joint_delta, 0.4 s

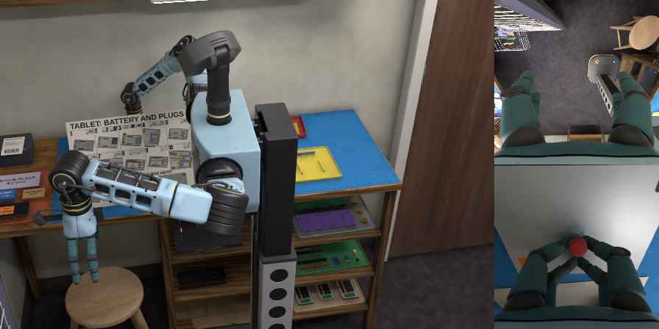R joints 10 100 -53 86 -74 52 -16, 294 -603 893, -4 0 -100, -100 -2 4, 5, tips 19 -9 131, 19 13 131, -19 6 130, -19 -4 130. L joints -1 120 20 96 123 -103 106, 388 408 1290, 0 0 -100, 0 -100 0, 112, tips 19 66 131, 19 -66 131, -19 -66 131, -19 66 131. Torso joints 790. Base. Camera 207 1409 2227, -13 -80 -59, -99 16 1

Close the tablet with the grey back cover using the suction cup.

R499506492507504484501495t500523488i500462473m500467475r500532475 B500500500
